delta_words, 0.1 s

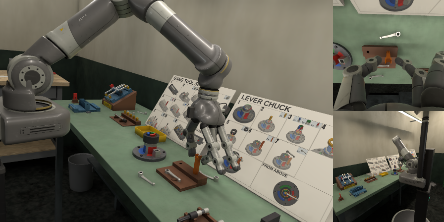R 135 300 724, 0 100 0, 55 0 -84, 35, tips 0 -30 176, 30 122 159, 0 28 178, -30 125 157. Base. Camera 390, 3 24 97, 99 -12 0

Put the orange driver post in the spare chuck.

R close 1t500502500i500504496m500498500r500500500 B500500500
